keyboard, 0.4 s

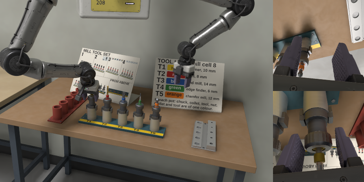R -198 595 1342, 8 92 40, -98 1 17, 50. L 262 497 1357, 0 100 0, 71 0 -70, 50. Base. Camera 736, 2 38 93, 100 -6 0

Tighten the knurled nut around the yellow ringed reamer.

R> d6 w1 q32 x16
